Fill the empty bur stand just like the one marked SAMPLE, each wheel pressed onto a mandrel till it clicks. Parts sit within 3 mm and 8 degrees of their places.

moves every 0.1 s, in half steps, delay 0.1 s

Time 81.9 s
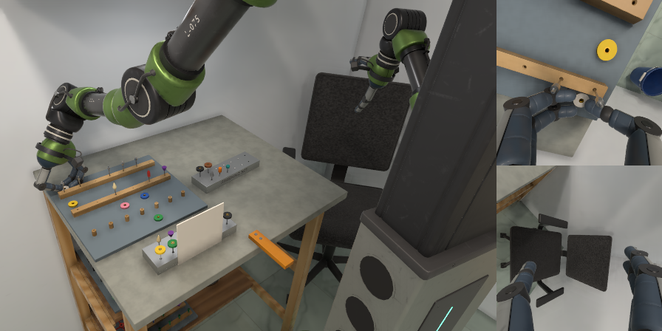C533 R592594508485565574493424565126t500425646i512574647m488574647e615585403 L395655440500600500445500417009t500516629i512488631m488491630e469568405

L523424499500514500500t500493496i500506497
L539412500500526500500
L548416501500536500500t500492495i500507496m500505497
L550428501500538500500
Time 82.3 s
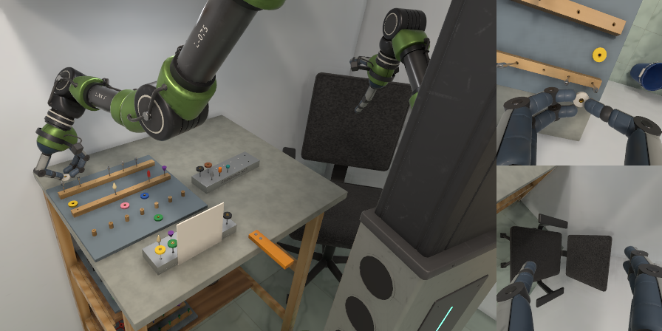C533 R592594507485565574493424565126t500425646i512574647m488574647e615585403 L400643440500600500436500423009t500515629i512487631m488491630e478575399

L540454501500532500500t500491495i500508496m500506497
L527484499
L514504500t500490494i500509496
L507508500t500489493m500507496
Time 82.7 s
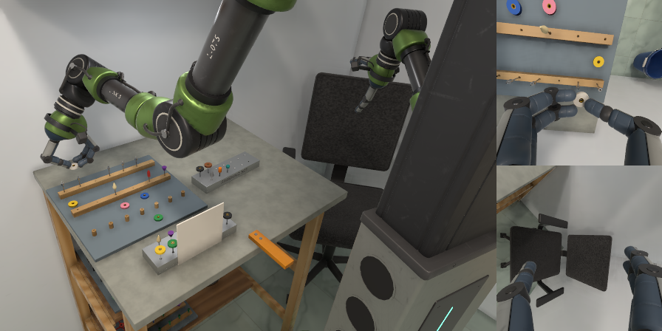C533 R592594508485565574493424565126t500425646i512574647m488574647e615585403 L405638440500600500426500433009t500515629i512487631m488491630e483578395

hold
Li500509495
hold
hold
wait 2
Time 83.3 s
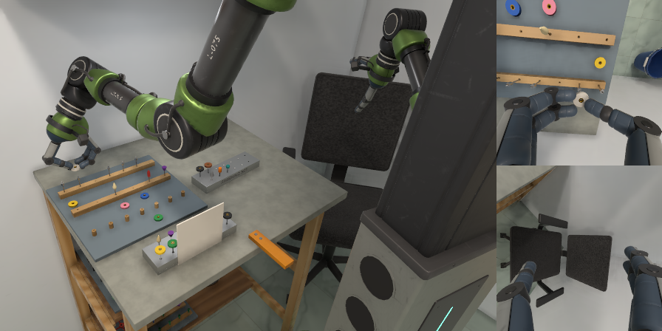C533 R592594508485565574493424565126t500425646i512574647m488574647e615585403 L405639440500600500426500433009t500515628i512487631m488491630e484578395

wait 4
L503508499
L504518501
L504530501
L504532501m500506497
L503530499
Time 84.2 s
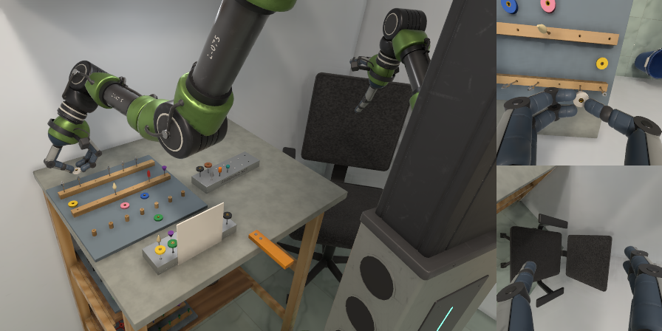C533 R592594508485565574493424565126t500425646i512574647m488574647e615585403 L406643441500600500426500433009t500515628i512487631m488491630e483578396

L502522501
L501516498
L501512498
L501508498
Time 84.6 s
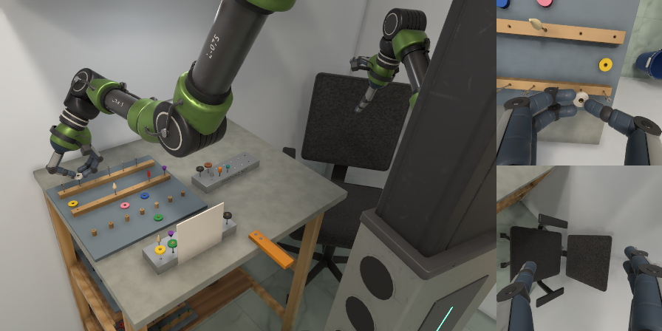C533 R592594508485565574493424565126t500425646i512574647m488574647e615585403 L406646441500600500426500433009t500515628i512487631m488491631e483578396

Lt500489493i500510495m500507497
Lt500487492i500512494m500508496
Lt500486491i500513493m500510495
Lt500486490i500514492
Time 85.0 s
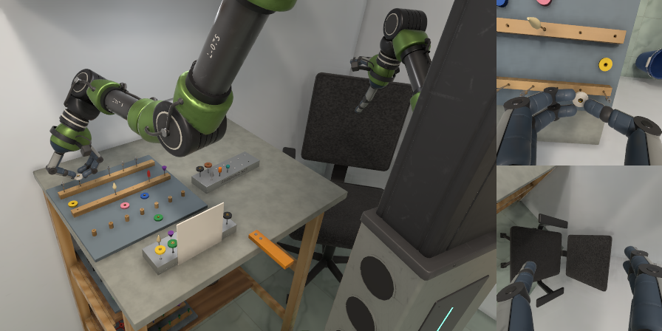C533 R592594508485565574493424565126t500425646i512574647m488574647e615585403 L406646441499600500426499433009t500515628i512487631m488490631e483578396

hold
L504500498t500486491
L504492498
L504472498
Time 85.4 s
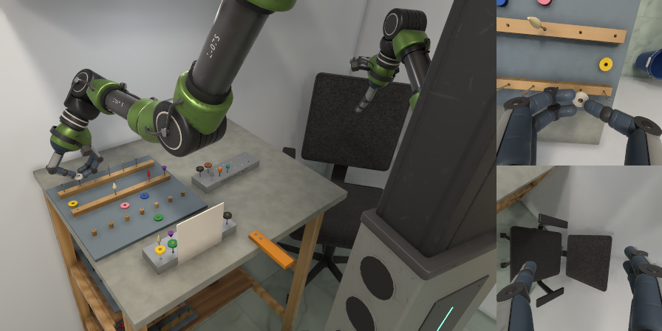C533 R592594508485565574493424565126t500425646i512574647m488574647e615585403 L406646441500600500426500433009t500515627i512487632m488490631e483578396

L507446500
L524428507500506500500t500489494i500511493m500508496
L555426516500518500500t500490495i500511494m500507496
L585442525500528500500t500489493i500512493m500508495
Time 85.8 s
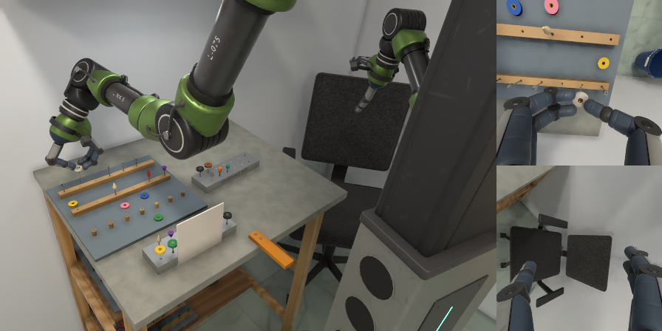C533 R592594508485565574493424565126t500425646i512574647m488574647e615585403 L409637442499600500424500435009t500515628i512487632m488490631e486579395

L610464535500536500500t500487492i500513492m500509495
L625482541500540500500t500486491i500514491m500511494
L630494544499542497500
L633496543499542497500
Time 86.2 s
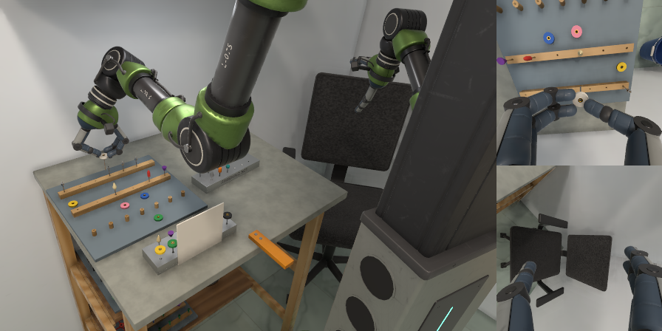C533 R592594508485565574493424565126t500425646i512574647m488574647e615585403 L427632448499600500412499452009t500515628i512487632m488490631e497583390

L632498545501542498500
L633498543501542498500
L633498543501542498500
L633498543501542498500
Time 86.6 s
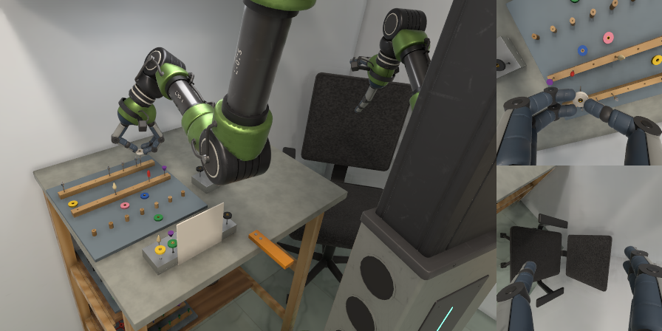C533 R592594508485565574493424565126t500425646i512574647m488574647e615585403 L448632456499600500403499474009t500515628i512487632m488490631e505585384

L633496543501544498500
L633498543501544498500
L633498543501542498500
L630498544501542498500
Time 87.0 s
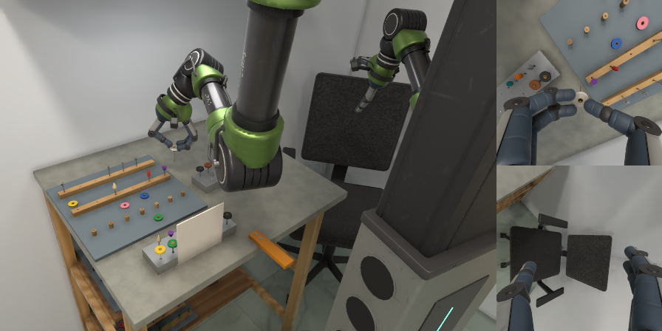C533 R592594508485565574493424565126t500425646i512574647m488574647e615585403 L469632463499600500400499498009t500515628i512487632m488490631e510586380

L628498543501542498500
L613508537500536500500
L590524528498528499500
L560534519499518497500
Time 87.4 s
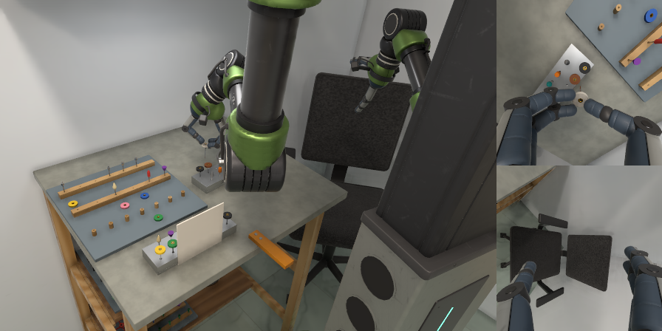C533 R592594508485565574493424565126t500425646i512574647m488574647e615585403 L488633469499600500402499519009t500515628i512487632m488490631e512586380

L532536510t500488493i500513492m500510494
L512528504501504498500t500491495i500511494m500507496
hold
hold
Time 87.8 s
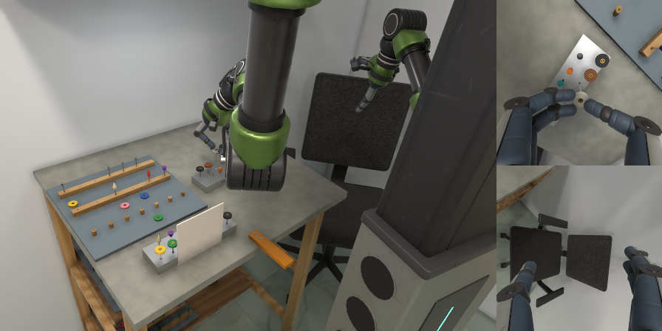C533 R592594508485565574493424565126t500425646i512574647m488574647e615585403 L492638471500600500403500523009t500515628i512487632m488490631e513586381

hold
hold
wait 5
L503506499
L504512498
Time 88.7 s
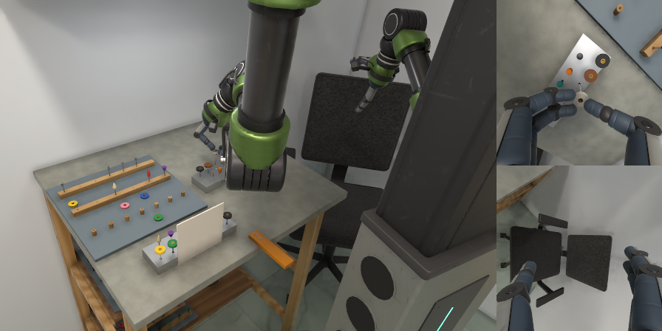C533 R592594508485565574493424565126t500425646i512574647m488574647e615585403 L492638471500600500403500523009t500515628i512487632m488490631e513586381

L504516498
L503516499
L501516498
L501516498
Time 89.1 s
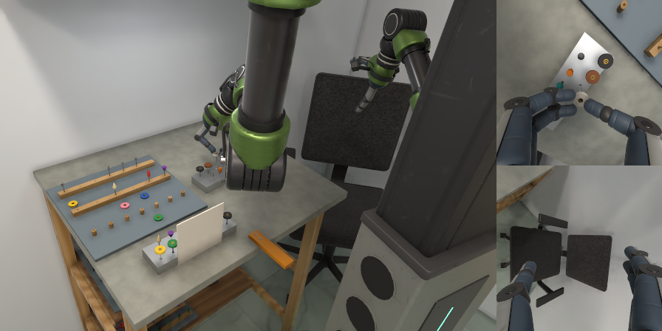C533 R592594508485565574493424565126t500425646i512574647m488574647e615585403 L493641471500600500403500523009t500515628i512487632m488490631e513586381

L501514498
L501512498
L501508498
hold
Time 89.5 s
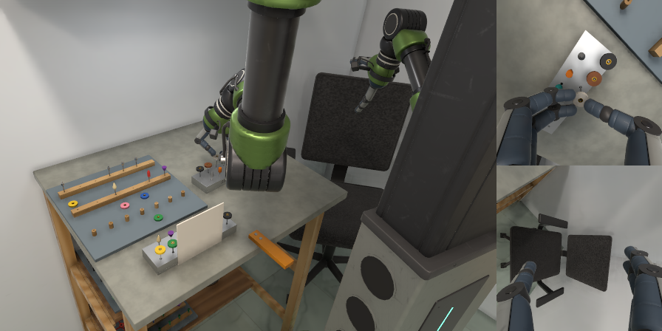C533 R592594508485565574493424565126t500425646i512574647m488574647e615585403 L493643471500600500403500523009t500515628i512487632m488490631e513586381

hold
hold
L499506497
L499512497t500493497i500508495m500506497
L499518497t500498499i500503498m500502499
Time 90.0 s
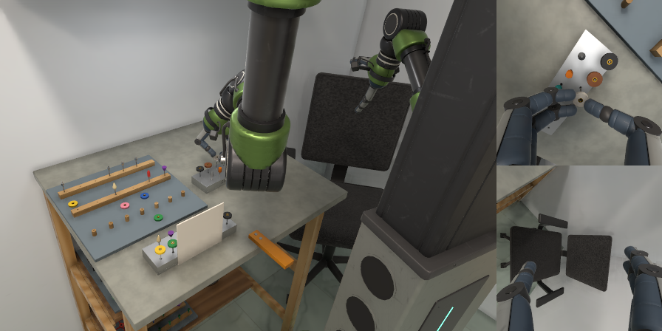C533 R592594508485565574493424565126t500425646i512574647m488574647e615585403 L493644471500600500403500523009t500515628i512487632m488490631e513586381

L501518498t500501500i500499500m500499500
Lt500502500i500497500m500497500
L501506498t500504500i500496500m500496500
Lt500505500i500494500m500493500
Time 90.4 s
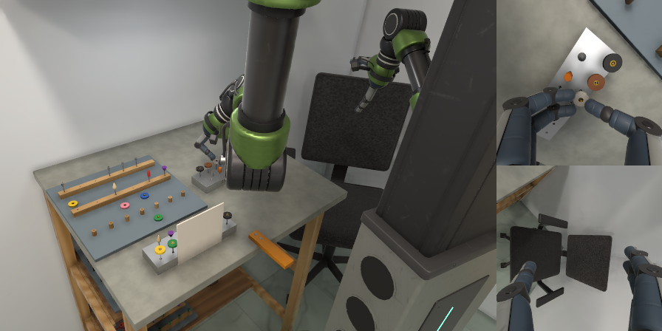C533 R592594508485565574493424565126t500425646i512574647m488574647e615585403 L493647471500600500403500523013t500517628i512485631m488488631e513586381

hold
Lt500503501
Lt500500501m500497500
L498494499t500499501i500500499
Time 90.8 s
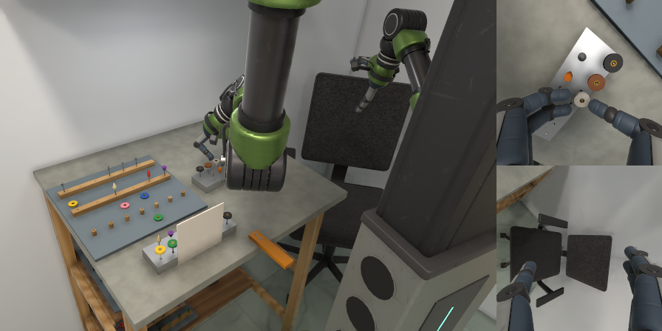C533 R592594508485565574493424565126t500425646i512574647m488574647e615585403 L493647471500600500403500523022t500521629i512480631m488483631e513586381

L499486497i500501499
L493476493500498500500
L481468485500492500500m500500499
L463470469500482500500t500501500m500499499
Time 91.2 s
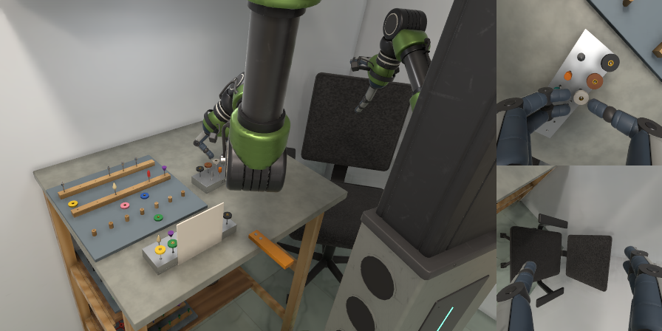C533 R592594508485565574493424565126t500425646i512574647m488574647e615585403 L492644470500600500402500522021t500519629i512481631m488482631e512586380

L440482453500470500500
L423494439500460500500i500499500m500499500
L410502433500454500500
L407502431500452500500t500501500m500499500
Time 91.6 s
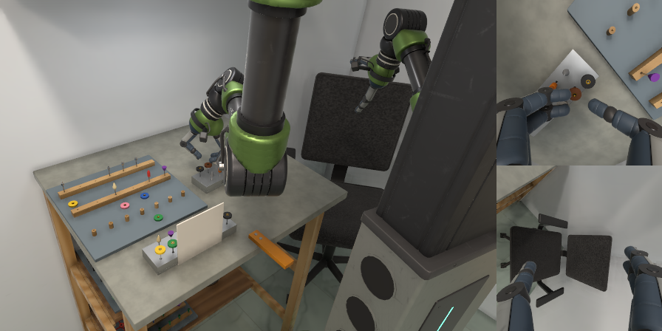C533 R592594508484565574493424565126t500425646i512574647m488574647e615585403 L481642462500600500400500503022t500520629i512481631m488481630e512586377

L406504428500452500500
L406504428499452502500i500499500
L406504428499452502500
L408504429499454502500t500501500i500499500m500499500
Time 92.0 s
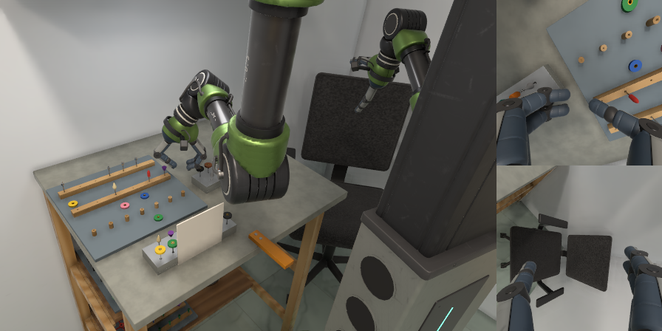C533 R592594508484565574493424565126t500425646i512574647m488574647e615585403 L466643451501600500403501476024t500521629i512480631m488480630e511586374

L408504429499454502500
L416506435499458502500
L428510445499462502500
L448516459499472502500
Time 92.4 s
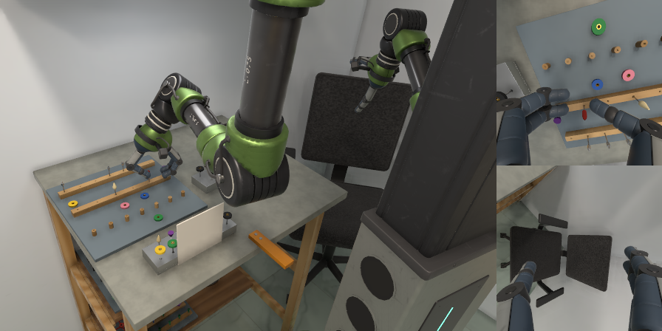C533 R592594508485565574493424565126t500425646i512574647m488574647e615585403 L452644441501600500411501454026t500522629i512479631m488479631e510586374

L468522476
L486520488
L496514495
hold
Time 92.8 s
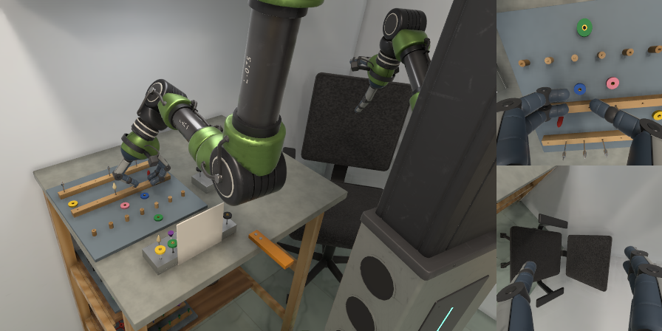C533 R592594508485565574493424565126t500425646i512574647m488574647e615585403 L448647438500600500415500448026t500522629i512479631m488479631e510586375

hold
hold
L501512498
L501526498
L501542498
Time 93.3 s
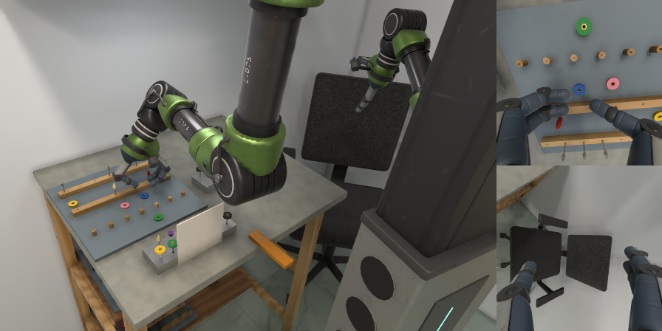C533 R592594508485565574493424565126t500425646i512574647m488574647e615585403 L447648438500600500415500448026t500522629i512479631m488479631e509586375

L501548498
L501542498
L501530498
L501516498
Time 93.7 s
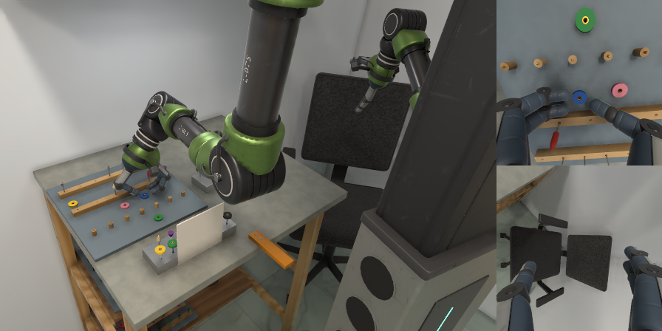C533 R592594508485565574493424565126t500425646i512574647m488574647e615585403 L447655438500600500415500448026t500522629i512479631m488479631e509586376

hold
hold
Lt500500501
Lt500497501i500504500m500504500
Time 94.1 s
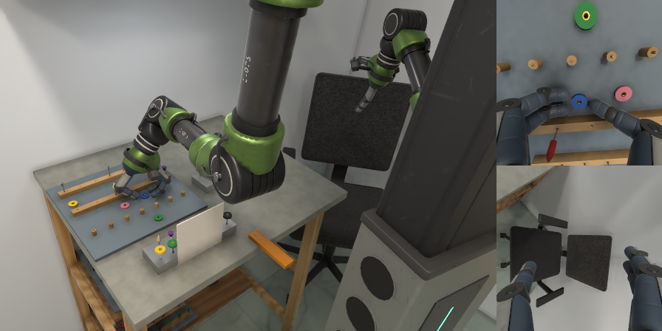C533 R592594508485565574493424565126t500425646i512574647m488574647e615585403 L447657438500600500415500448025t500522629i512479631m488479631e509586376

Lt500496501i500505500m500505500
Lt500496501i500505500m500505500
Lt500495500i500505500m500505500
Lt500495500i500505500m500505500
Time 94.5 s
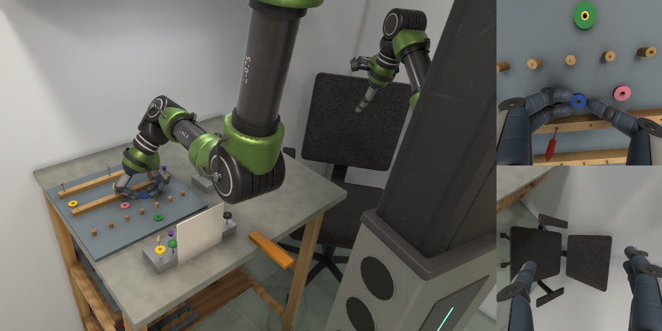C533 R592594508485565574493424565126t500425646i512574647m488574647e615585403 L447656438499600500415499448017t500519630i512485631m488485631e509586376

Lt500495500i500505500m500505500
Lt500495500i500505500m500505500
Lt500495497i500504498m500504498
Lt500489493i500508495m500507495
L501504498t500488492i500508494m500508494
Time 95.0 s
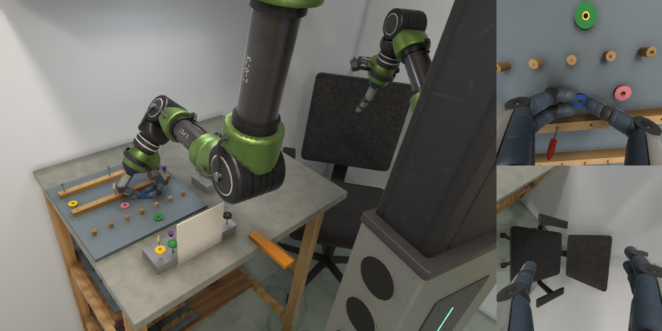C533 R592594508485565574493424565126t500425646i512574647m488574647e615585403 L447656438500600500415500448011t500516629i512488631m488488631e509586376

Lt500491495m500507495
Lt500490495i500510495m500509495
Lm500510495
Lt500489494i500511494
hold
Lm500511494
Lt500488493i500512493
L501498498
L501488498t500487492m500512493
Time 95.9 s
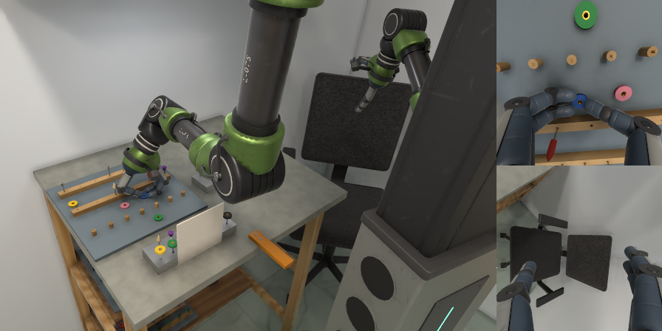C533 R592594508485565574493424565126t500425646i512574647m488574647e615585403 L447656438500600500415500448009t500514628i512488631m488488631e509586376

L500470500
L498444506
L493426517500504500500
L485416536500514500500
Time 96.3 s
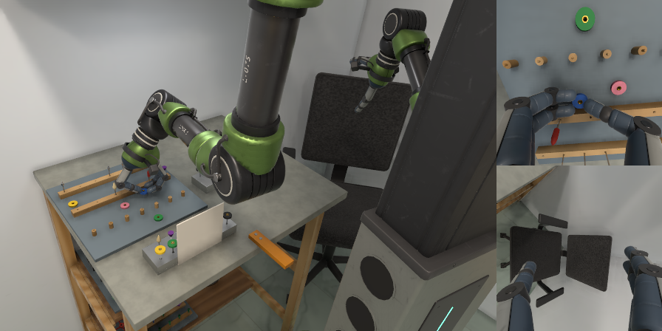C533 R592594508485565574493424565126t500425646i512574647m488574647e615585403 L447650439500600500415500448009t500514628i512488631m488488631e509586376

L476422559500526500500
L467438579500536500500
L459454594500542500500
L457466601500546500500
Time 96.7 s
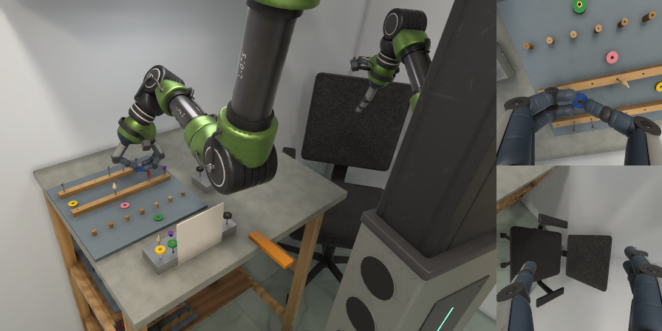C533 R592594508485565574493424565126t500425646i512574647m488574647e615585403 L442639450500600500407500463009t500514628i512488631m488488631e504585384

L459476598502544501500
L464486584502538501500
L474498562502528501500
L484510537
